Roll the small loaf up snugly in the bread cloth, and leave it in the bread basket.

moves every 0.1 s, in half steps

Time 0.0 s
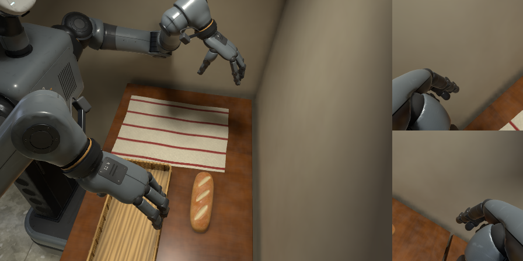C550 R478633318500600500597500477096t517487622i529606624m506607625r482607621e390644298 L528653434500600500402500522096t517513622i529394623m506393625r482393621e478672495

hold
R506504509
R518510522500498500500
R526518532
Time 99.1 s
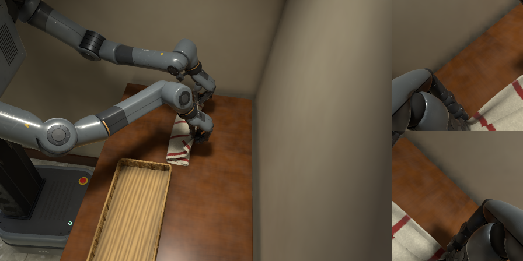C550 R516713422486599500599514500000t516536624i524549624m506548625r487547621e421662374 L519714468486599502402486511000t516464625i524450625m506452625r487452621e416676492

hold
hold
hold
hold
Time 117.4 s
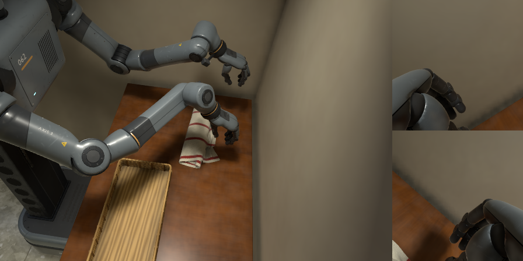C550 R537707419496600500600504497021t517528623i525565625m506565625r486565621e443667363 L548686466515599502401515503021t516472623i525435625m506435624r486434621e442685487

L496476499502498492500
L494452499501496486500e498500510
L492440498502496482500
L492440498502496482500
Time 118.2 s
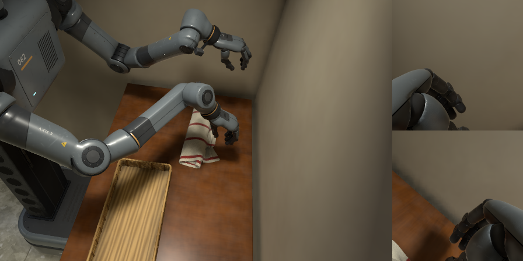C550 R537707418496600500600504497021t517528623i525565625m506565625r486565621e443667363 L547667466533594505406534499021t516472623i525435625m506435624r486434621e442685488

L500500500
hold
L500496500
L498478500501498494500
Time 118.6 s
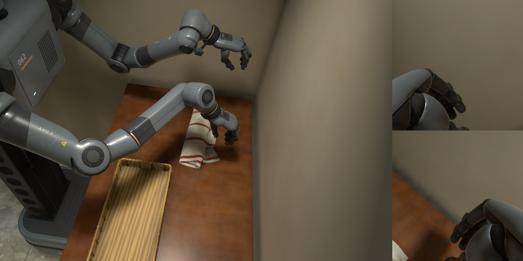C550 R537707418496600500600504497021t517528623i525565625m506565625r486565621e443667363 L547667466534594506406534500021t516472623i525435625m506435624r486434621e442685488

L498458500500496488500
L498448500501496484500
L498446500501496484500
L496446499501496486500
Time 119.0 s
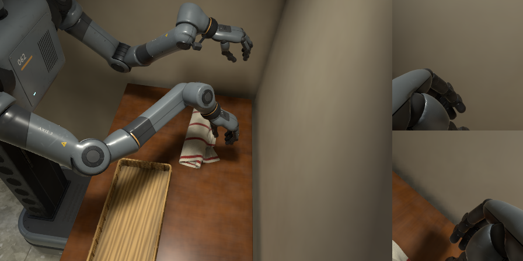C550 R537707419496600500600504497021t517528623i525565625m506565625r486565621e443667363 L547657466543590508410544497021t516472623i525435625m506435624r486434621e443684488

L498450500503496486500
L498468500502498490500
hold
L500500500
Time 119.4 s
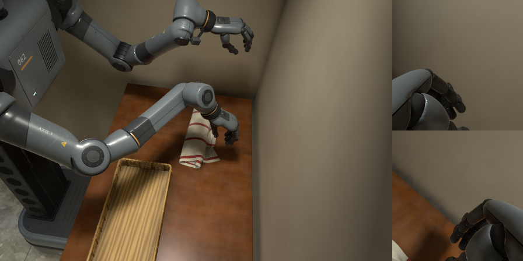C550 R537707418496600500600504497021t517528623i525565625m506565625r486565621e443667363 L547650466549586509413550496021t516472623i525435625m506435624r486434621e444683488

hold
hold
hold
R496500511t500494500i501506500m500506500r499506500
R491502523500502498500t500489500i501512500m500512500r499511500
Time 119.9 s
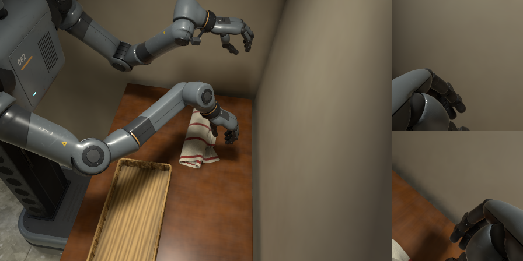C550 R536707420496600500600504497026t517525623i525568625m506568625r486568621e443667363 L547650466549586509413550496021t516472623i525435625m506435624r486434621e444683488

R490502531500504498500t500484500i502516500m500516500r499515500
R487504534500506500500t500482500i502517500m500518500r499516500
R482504537t500482500i502517500m500518500r499516500
R478506538498504498500t500482500i502517500m500518500r498518499
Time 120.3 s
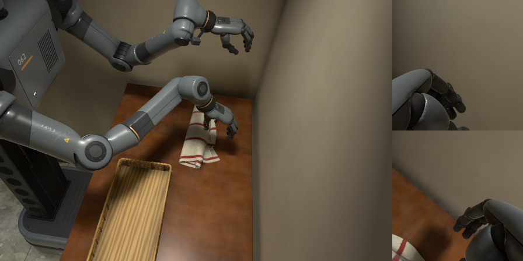C550 R533708427497600500600503494069t517504624i527590625m506590625r484588622e443668367 L547650466549587509413550496021t516472623i525435625m506435624r486434621e444683488

R474506539498506498500t500482499i502517499m500517499r499515499
R474506538500506498500t500486498i501514498m500514499r499513500
R470506535500506498500
R469508530m500504500r499506500
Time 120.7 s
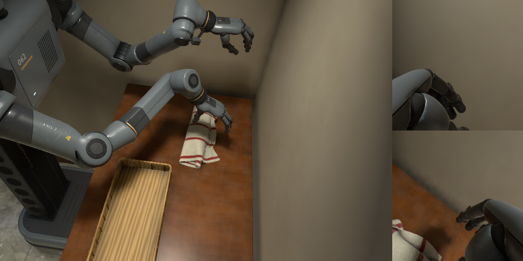C550 R528709434499600500599501490096t517489622i529605623m506606624r482604621e442670371 L547650466549587509413550496021t516472623i525435625m506435624r486434621e444683488

R469510530500504500500
R469510530500506500500t500499500
R468510528500506498500
R466510526498504498500
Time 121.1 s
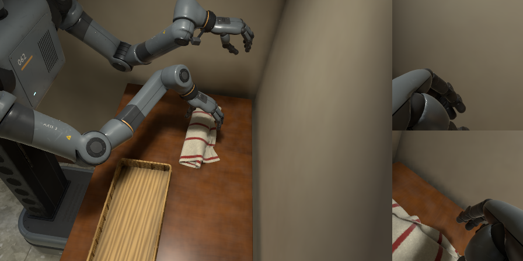C550 R520711441500600500599500485096t517487622i529606623m506607624r482606621e440673374 L547650466549587509413550496021t516472623i525435625m506435624r486434621e444683488

R465514519498504500500e493510503
R468512516
R473510513500502500500
R475508511500502500500
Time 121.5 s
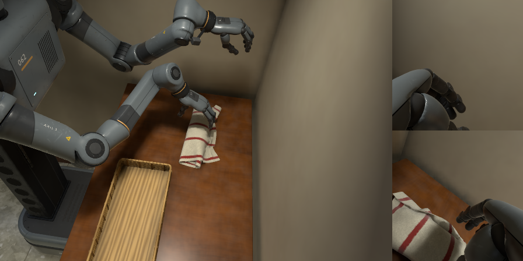C550 R514714445500600500599500483096t517487622i529606623m506607624r482607621e438676374 L547650466549587509413550496021t516472623i525435625m506435624r486434621e445683488

R484506507500502500500
hold
R500500500
hold
hold
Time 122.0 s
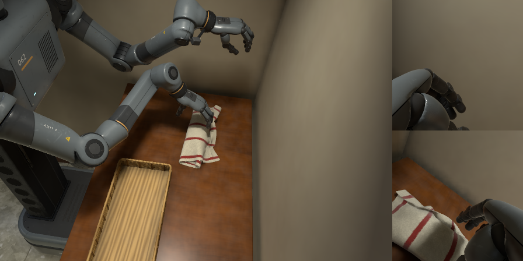C550 R513714445500600500598500483096t517487622i529606623m506607624r482607621e437677375 L547650466549587509413550496021t516472623i525435625m506435624r486434621e445683488

R500510500
R500522500
R502526500
R502524498
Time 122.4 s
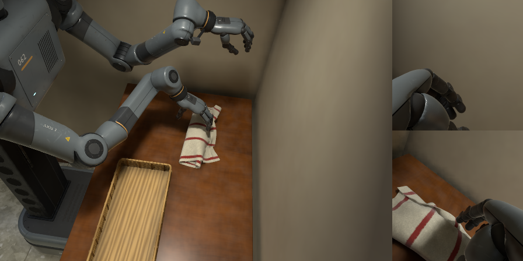C550 R513718445500600499598500483096t517487622i529606623m506607624r482607621e436677375 L547650466549587509413550496021t516472623i525435625m506435624r486434621e444683488

R502522498
R502522498
R504520499
R504518499
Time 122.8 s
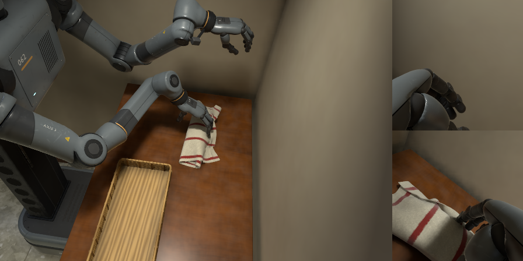C550 R514723445500600499598500483096t517487622i529606623m506607624r482607621e436678376 L547650466549587509413550496021t516472623i525435625m506435624r486434621e444683488

R507518497
R509518498
R509518498i500499501
R510516500i500498501
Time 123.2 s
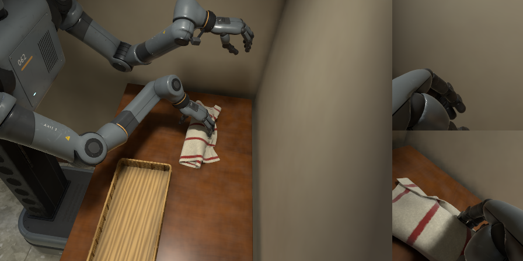C550 R516727445500600499598500483096t517487622i529608623m506608624r482607621e435678376 L547650466549587509413550496021t516472623i525435625m506435624r486434621e444683488

R510514500
R510510500i500498501
R511510498
R511510498
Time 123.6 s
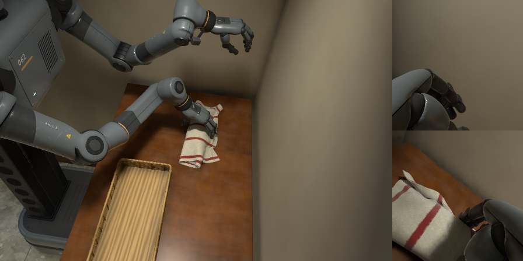C550 R518729444500600499598500483096t517487622i529605624m506607624r482607621e436678378 L547650466549587509413550496021t516472623i525435625m506435624r486434621e444683488

R511508496i500501500
R511506498
R511506498
R511504498
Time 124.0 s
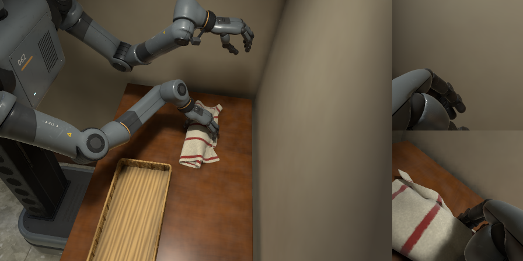C550 R520731444500600499598500483096t517487622i529605624m506607624r482607621e436677379 L547650466549587509413550496021t516472623i525435625m506435624r486434621e444683488

hold
hold
hold
R498498500t500505502i499495501m500494500r501494500
R494498501t500511502i499489501m500489500r501489500
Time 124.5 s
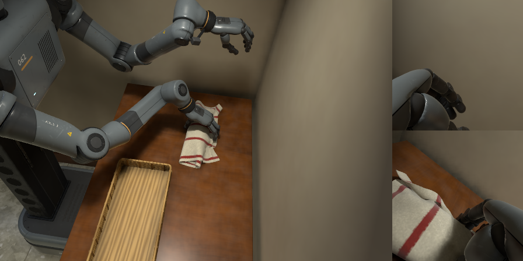C550 R521731444500600500598500483096t517488622i529603625m506606624r482605621e437677379 L547650466549587509413550496021t516472623i525435625m506435624r486434621e444683488

R491498502t500512501i499489500m500488500r501488500
R491498502t500512501i499492499m500488500r501488500
Rt500505501m500488500r501488500
Rt500495499i500502500m500488500r501488500
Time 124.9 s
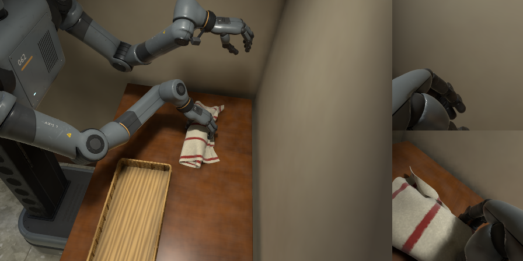C550 R519731444500600499598500483076t517500625i528593625m506591625r484589621e436678379 L547650466549587509413550496021t516472623i525435625m506435624r486434621e444683488

Rt500491498m500488500r501488500
Rm500488500r501489500
Rt500506501i500496500m500502500r500502500
Rt500513503i499492501m500503500
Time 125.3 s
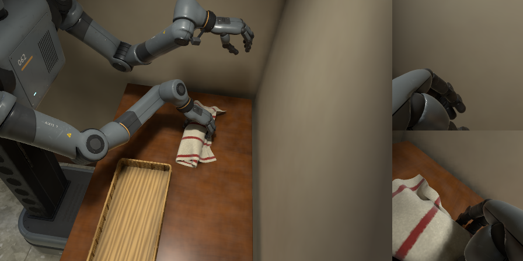C550 R519731444500600499598500483084t517489622i528596625m506582625r484580621e436678379 L547650466549587509413550496021t516472623i525435625m506435624r486434621e445683488

Rt500518503i499491501m500501499
hold
hold
hold
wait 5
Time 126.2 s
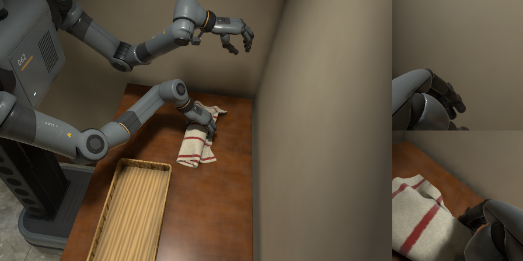C550 R519731444500600500598500483074t517498624i527590625m506588625r484586621e436678379 L547650466549587509413550496021t516472623i525435625m506435624r486434621e444683488

R498490500
R498480498e506492491
R500476498
R500474500
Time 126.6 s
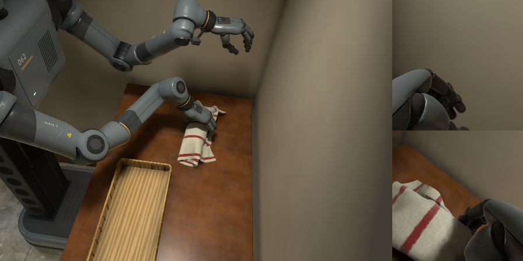C550 R519728444500600500598500483074t517499624i527590625m506588625r484586621e437676378 L547650466549587509413550496021t516472623i525435625m506435624r486434621e444683488

R500468502
R500466500
R500468500
R498468500
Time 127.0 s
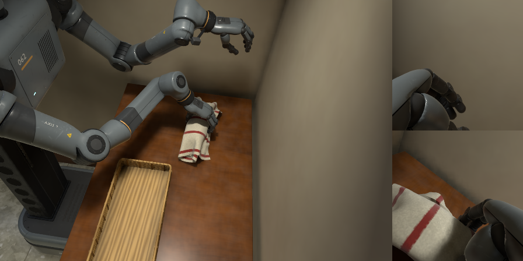C550 R519722444500600500599500483074t517499624i528590625m506588625r484586621e438675377 L547650466549587509413550496021t516472623i525435625m506435624r486434621e444683488

R497470493
R496470489500498502500
R495470485
R494472480500498502500
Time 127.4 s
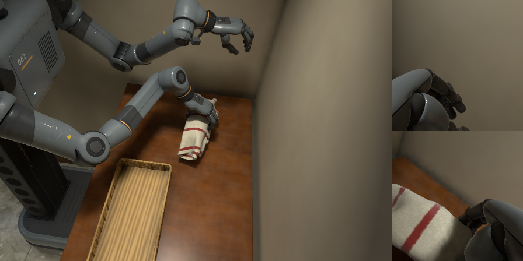C550 R519715442500600500599500483074t517499624i527590625m506588625r484586621e438675375 L547650466549587509413550496021t516472623i525435625m506435624r486434621e444683488

R494476480501498504500
R494478480501498504500
R495480483500496502500
R495484485500496502500
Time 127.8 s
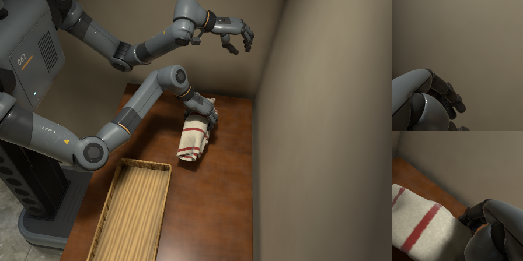C550 R517710439498600500599502485074t517499624i527590625m506588625r484586621e438675371 L547650466549587509413550496021t516472623i525435625m506435624r486434621e444683488

hold
R498496498
hold
hold
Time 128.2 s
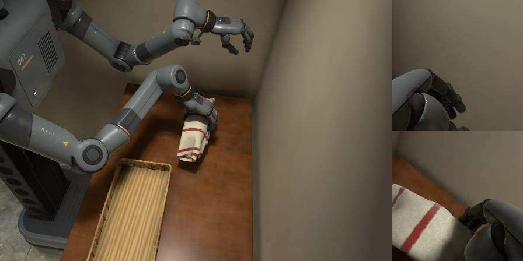C550 R517709437497600500599503486074t517499624i528590625m506588625r484586621e438675369 L547650466549587509413550496021t516472623i525435625m506435624r486434621e444683488

hold
hold
hold
hold
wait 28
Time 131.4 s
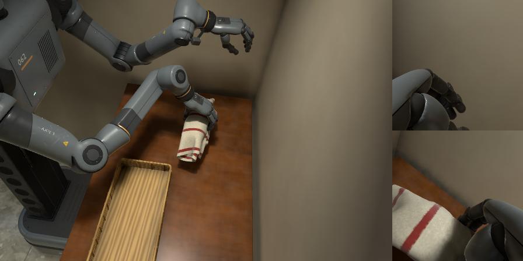C550 R517709437497600500599503486074t517499624i528590625m506588625r484586621e438675369 L547650466549587509413550496021t516472623i525435625m506435624r486434621e444683488

hold
hold
hold
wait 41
R496496489e501498484
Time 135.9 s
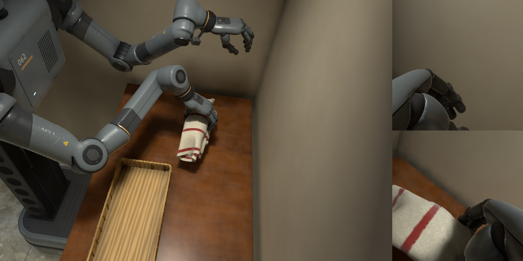C550 R517709437497600500599503486074t517499624i528590625m506588625r484586621e438675369 L547650466549587509413550496021t516472623i525435625m506435624r486434621e444683488

R493492476
R490488467500498502500
R488486467
R487488465502498502500
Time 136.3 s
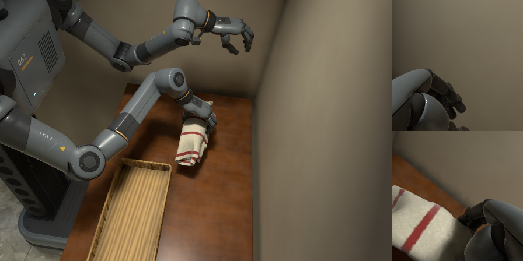C550 R515707431496600500599504487074t517499624i528590625m506588625r484586621e437675364 L547650466549587509413550496021t516472623i525435625m506435624r486434621e445683488

R487490463
R488488461500498502500
R484488460500496502500
R483488456
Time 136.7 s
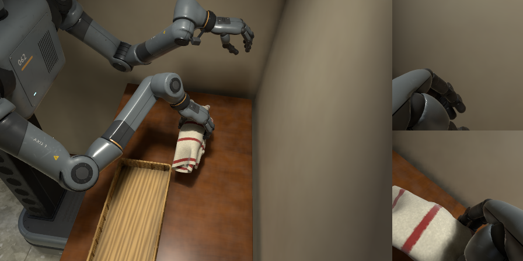C550 R512705423495600500599505489074t517499624i528590625m506588625r484586621e434677356 L547650466549587509413550496021t516472623i525435625m506435624r486434621e444683488

R481488455499498504500
R481488455499498504500
R479490453499498504500e480498459
R477494450499498504500
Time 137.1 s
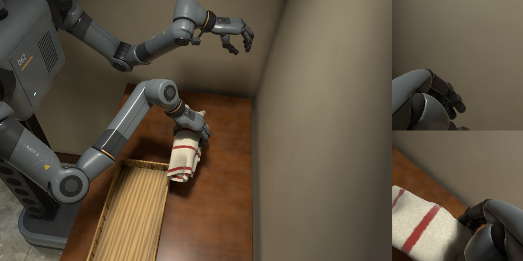C550 R508703413493600500599507491074t517499624i528590625m506588625r484586621e430678348 L547650466549587509413550496021t516472623i525435625m506435624r486434621e444683488

R476498448501498504500
R476500446501498504500
R476498446499498504500
R475498444499498504500
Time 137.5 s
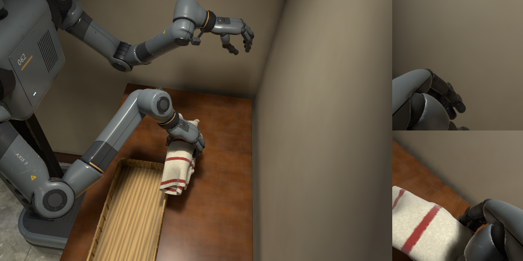C550 R503703401490600500599510493074t517499624i528590625m506588625r484586621e423678339 L547650466549587509413550496021t516472623i525435625m506435624r486434621e444683488

R473500441501498504500
R469500441501498506500
R467500442499498506500
R467498442499498504500e460490457
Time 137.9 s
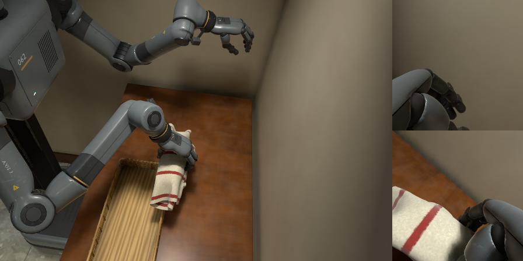C550 R496703388487599501599513494074t517499624i528590625m506588625r484586621e414678331 L547650466549587509413550496021t516472623i525435625m506435624r486434621e444683488

R467498442499498504500
R467500442499498506500
R466504446501500506500
R465504450501500506500
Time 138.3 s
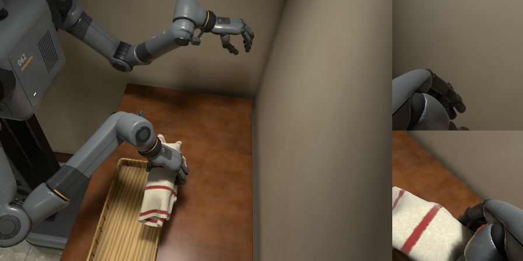C550 R489703376484599501599516495074t517499624i528590625m506588625r484586621e404676322 L547650466549587509413550496021t516472623i525435625m506435624r486434621e444683488

R465502454501498506500
R464502456499498506500
R466502456499498506500
R469504461499500506500
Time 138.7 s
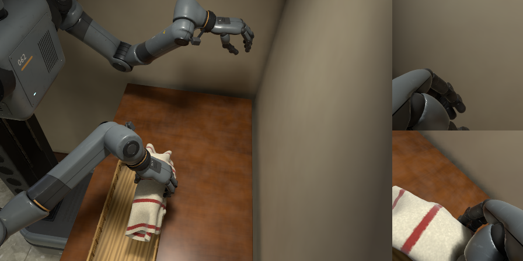C550 R481704366480598500598520496074t517499624i527590625m506588625r484586621e394674317 L547650466549587509413550496021t516472623i525435625m506435624r486434621e444683488

R470502465501500506500
R471502472501500506500
R471504474499498506500
R468510477499498506500
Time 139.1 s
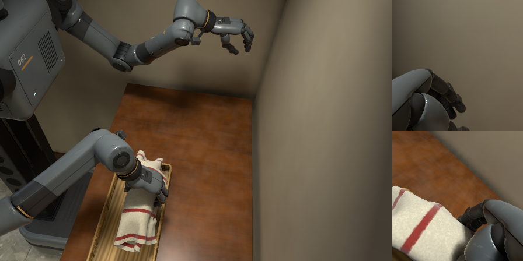C550 R475705359476597500597524497074t517499624i527590625m506588625r484586621e387671314 L547650466549587509413550496021t516472623i525435625m506435624r486434621e444683488

R467514481501500506500
R468516485501500506500
R468520487499500506500
R467522491499500506500
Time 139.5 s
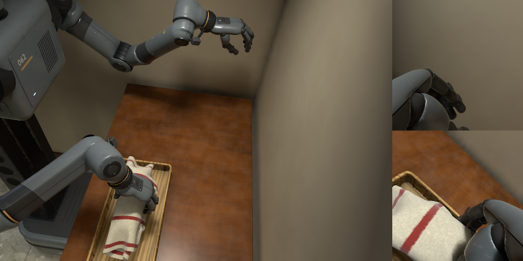C550 R468709356472596500596528497074t517499624i527590625m506588625r484586621e379670312 L547650466549587509413550496021t516472623i525435625m506435624r486434621e444683488

R467522493501500506500
R471518492501500506500
R475516493
R484510497500498502500
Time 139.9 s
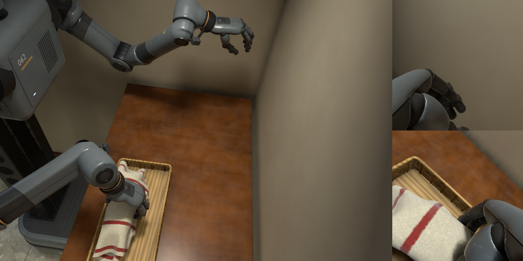C550 R461713354468595501595532497074t517499624i527590625m506588625r484586621e374669312 L547650466549587509413550496021t516472623i525435625m506435624r486434621e444683488

hold
hold
hold
hold
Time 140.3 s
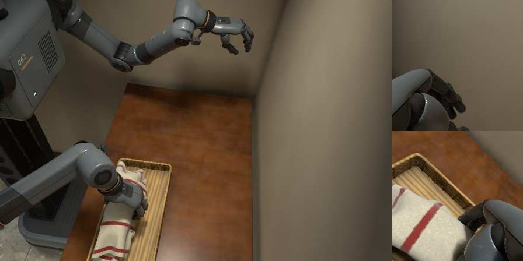C550 R460714354468595500595532498074t517499624i528590625m506588625r484586621e373669312 L547650466549587509413550496021t516472623i525435625m506435624r486434621e444683488

hold
R500498500
hold
hold
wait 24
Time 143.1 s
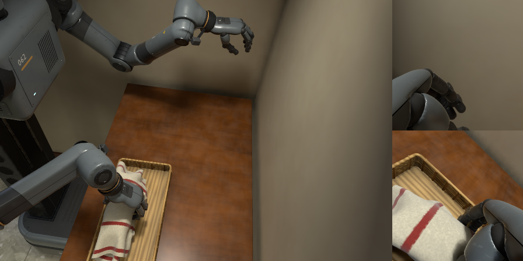C550 R460714354468595500595532498074t517499624i528590625m506588625r484586621e373669312 L547650466549587509413550496021t516472623i525435625m506435624r486434621e444683488

hold
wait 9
R500504500
R498512500
R498514500
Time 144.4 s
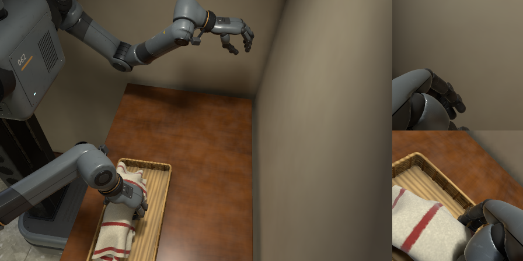C550 R460715354468595500595532498074t517499624i528590625m506588625r484586621e373669312 L547650466549587509413550496021t516472623i525435625m506435624r486434621e444683488

R500512500
R500512502
R500514502
R502512500500500498500
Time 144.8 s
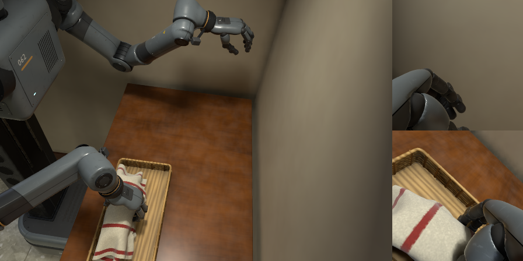C550 R460718354468595500595532498074t517499624i528590625m506588625r484586621e372670312 L547650466549587509413550496021t516472623i525435625m506435624r486434621e444683488

R504510501499500496500
R506510501499500494500
R508508500500500492500
R508508500500500490500
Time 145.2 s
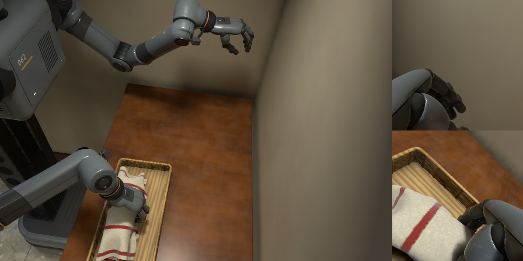C550 R461720354471596500596529498074t517499624i528590625m506588625r484586621e371671313 L547650466549587509413550496021t516472623i525435625m506435624r486434621e444683488

R509508498500500488500
R511508498500500488500
R511508498498500487500
R509510498498500487500e487500502
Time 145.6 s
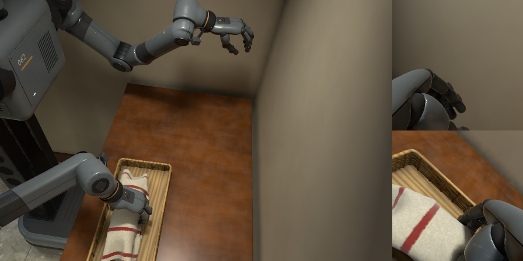C550 R464723354480598500598520498074t517499624i528590625m506588625r484586621e368672314 L547650466549587509413550496021t516472623i525435625m506435624r486434621e444683488

R507510497500500488500
R506510499500500490500
R506508499500500490500
R506508499500500488500
